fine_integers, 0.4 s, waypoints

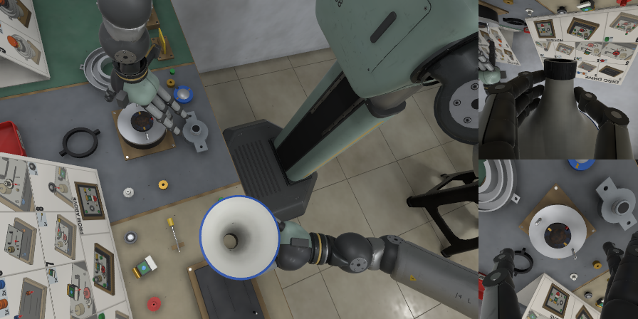R 519 -69 113, -1 0 -100, -77 64 0, 126, tips 0 -76 145, 23 101 131, 0 73 147, -23 103 129. L 427 282 174, 89 -44 -12, 45 89 3, 38, tips 0 29 145, 23 -25 146, 0 -26 146, -23 -33 146. Base. Camera 550 296 766, -30 -26 -92, -92 35 20
51888,-6893,11271,13291,-28386,28,12610,0,-7561,14517,2303,10061,13102,0,7321,14691,-2303,10256,12926,42702,28150,17436,4185,16453,-3208,3778,0,2931,14459,2303,-2462,14620,0,-2616,14638,-2303,-3285,14612,0,0,0

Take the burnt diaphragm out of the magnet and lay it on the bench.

51972,-6872,10261,13291,-28386,34,10665,0,-6175,14538,2303,10304,12864,0,6038,14687,-2303,10202,12944,42700,28149,17447,4185,16454,-3208,2318,0,1980,14210,2303,-2060,14521,0,-1829,14444,-2303,-2778,14551,7,9,2
